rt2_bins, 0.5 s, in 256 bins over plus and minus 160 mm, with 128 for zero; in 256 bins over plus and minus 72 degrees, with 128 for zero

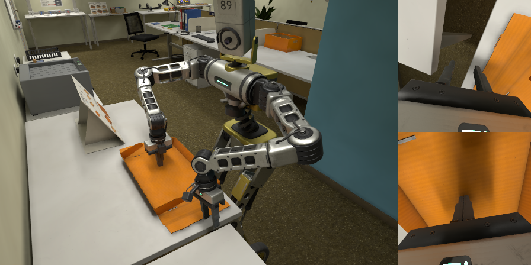R 390 -60 15, 0 0 -100, -100 0 0, 0. L 390 350 47, -1 21 -98, 6 -97 -21, 45. Base. Camera 741 861 727, -45 -74 -50, -86 52 0

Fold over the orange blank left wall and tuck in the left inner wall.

0 128 128 128 128 128 128 243 131 116 104 128 128 128 152 128 128 128
